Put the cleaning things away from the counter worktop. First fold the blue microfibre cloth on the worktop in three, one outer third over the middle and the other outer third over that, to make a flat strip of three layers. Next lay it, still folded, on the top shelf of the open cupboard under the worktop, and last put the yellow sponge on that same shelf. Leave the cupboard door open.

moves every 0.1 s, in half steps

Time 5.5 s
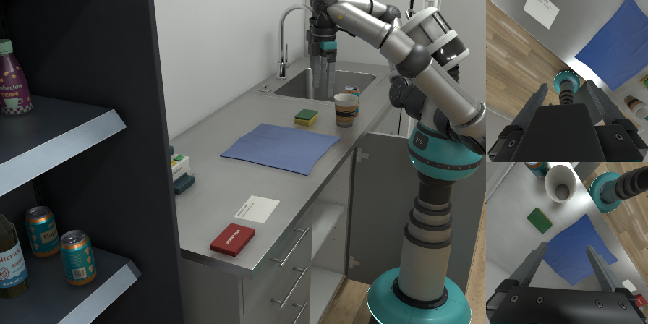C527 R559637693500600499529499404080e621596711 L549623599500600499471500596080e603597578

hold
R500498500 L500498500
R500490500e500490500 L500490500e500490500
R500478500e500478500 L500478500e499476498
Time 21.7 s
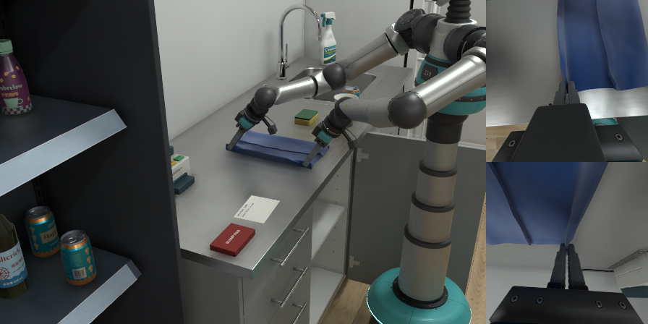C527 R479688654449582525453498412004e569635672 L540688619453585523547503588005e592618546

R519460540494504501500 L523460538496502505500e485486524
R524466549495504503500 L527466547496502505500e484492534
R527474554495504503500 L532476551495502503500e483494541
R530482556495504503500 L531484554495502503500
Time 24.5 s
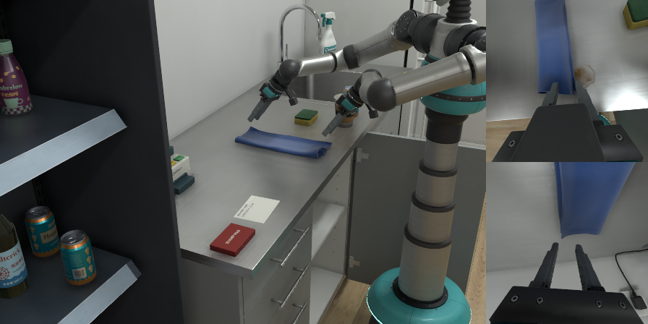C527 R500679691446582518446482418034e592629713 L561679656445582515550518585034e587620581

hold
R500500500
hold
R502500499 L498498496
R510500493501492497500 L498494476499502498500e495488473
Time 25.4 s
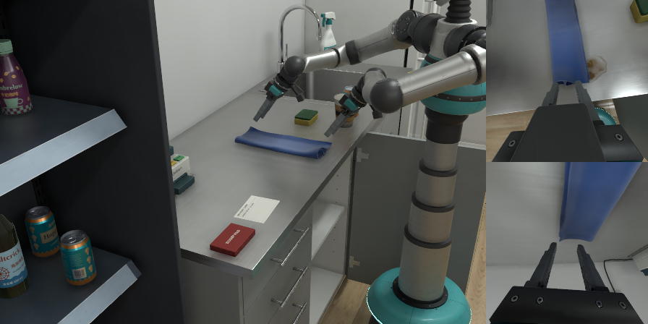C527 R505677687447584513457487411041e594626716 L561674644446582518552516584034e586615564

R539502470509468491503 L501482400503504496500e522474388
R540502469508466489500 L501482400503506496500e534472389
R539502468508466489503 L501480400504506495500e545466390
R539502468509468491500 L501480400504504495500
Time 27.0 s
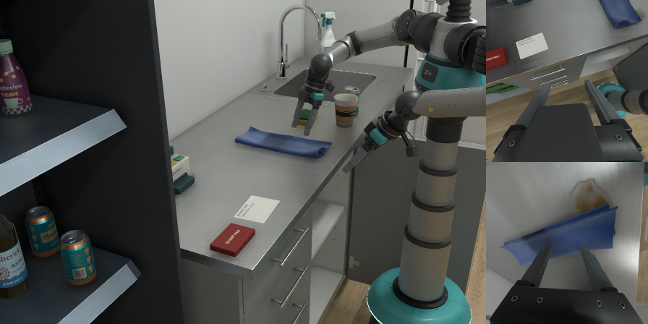C527 R541679659473596494556510418058e595620720 L563659551456582537566501575075e649594502

R534506470510470490500 L505488407504504500505
R531506470510470490500 L504490423502504499500
R531508472510468490500 L502492440502504499500
R531508472510470490500 L500494466
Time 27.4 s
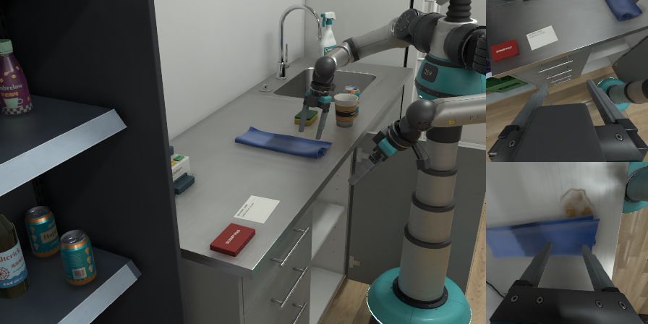C527 R549681653482598496575511435061e592625715 L564656534458581541568499573080e655595502

R529506473509472491500
R524504478507476492500
R518504483507482492500
R510502490504490495500
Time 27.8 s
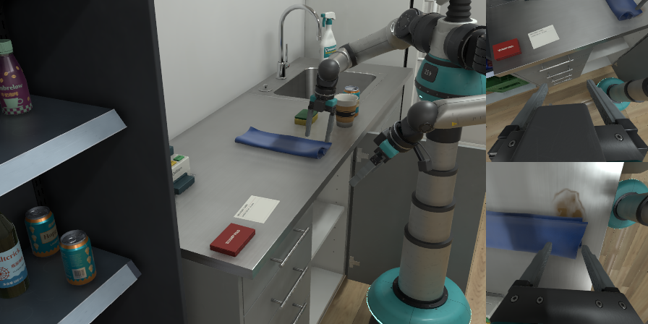C527 R554682648488599499586510450061e588628710 L564656533458581541568499573080e655595502

hold
hold
hold
R502518499
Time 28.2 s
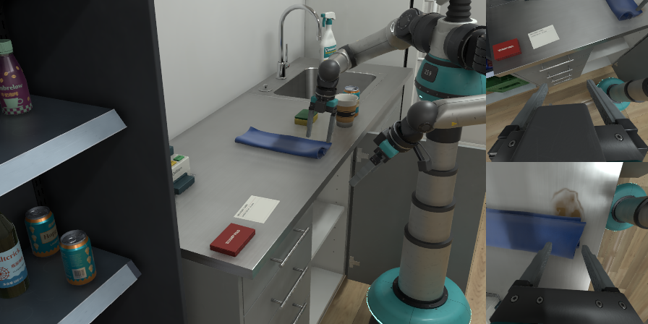C527 R555682648489599500587510452061e588629710 L564656533458581541568499573080e655595502

R504534498
R504540495
R503540494
R504540495
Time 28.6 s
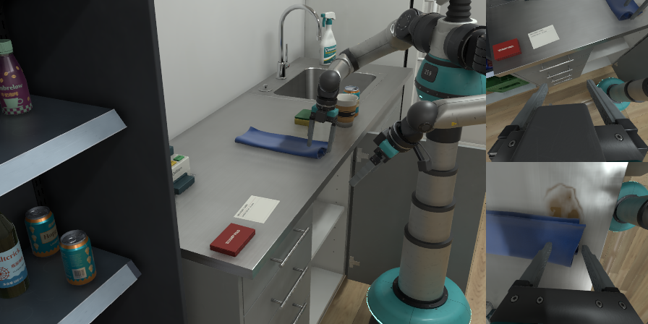C527 R555691647489599500587510452061e590632709 L564656533458581541568499573080e655595502

R503536496
R502522499
R502510499
hold
hold
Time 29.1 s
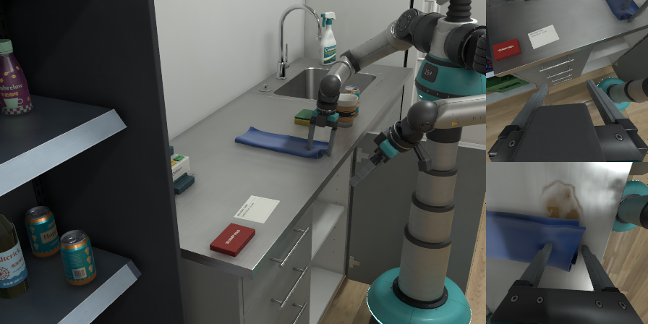C527 R555694646488599500587510451060e590633708 L565656533458581541568499573080e655595502

R502510499500498500494
R500510500500498500487
R496510502
R494510506499500498490
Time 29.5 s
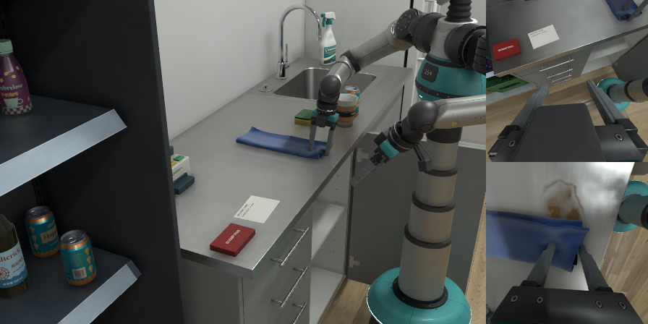C527 R555694647487599500587511452044e590633708 L565656533458581541568499573080e655595502

R494510506499500498490
R497510504499500498490 L500500500
R497510504
R499510503500500496490
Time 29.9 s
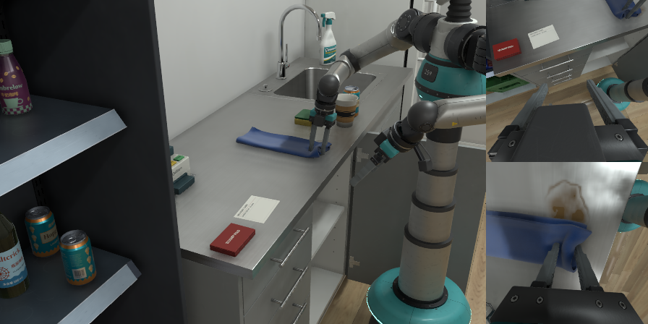C527 R553694648486599500587512452027e590633709 L565656533458581541568499573080e656595502

R497510504
R501510502500500496490
R499510503498500496500
R501512502497500495492
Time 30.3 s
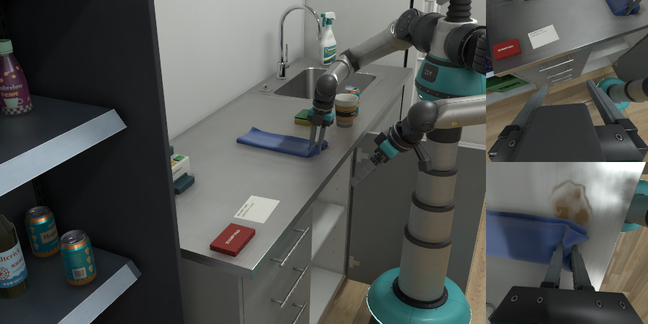C527 R552693648487599500587512451013e590632709 L565656533458581541568499573080e656595502

R499510503
R499512503500498496494
R497512504501500497494
R500512504501500497495
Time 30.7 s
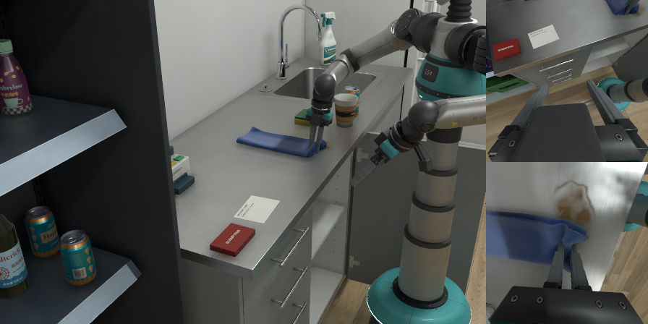C527 R551693648487599500587511452010e590632709 L565656533458581541568499573080e656595502

R500512504499500498495
R500512504499500498495
R500512504501500497500
hold
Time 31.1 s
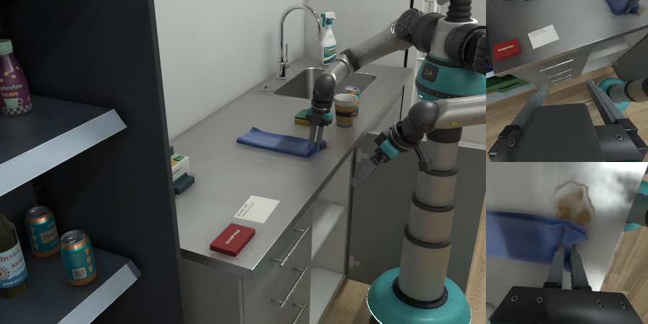C527 R551693649487599499587511452010e590632709 L565656533458581541568499573080e656595502

hold
R495500507498508496500
R491486509497518495500
R486472512496528493500
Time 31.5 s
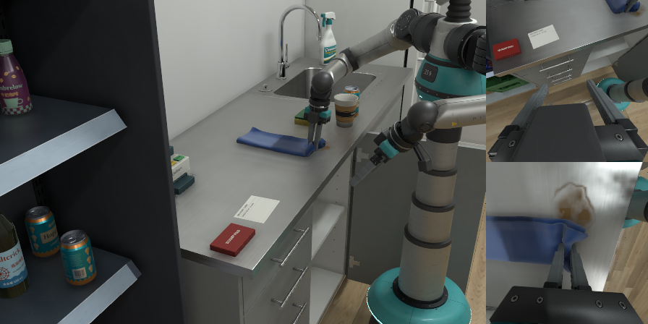C527 R550691650490599499583508444010e590631709 L564656533458581541568499573080e656595502

R484458513494532492500
R485450510494534492500
R488448507494536492500
R490446503492538493500
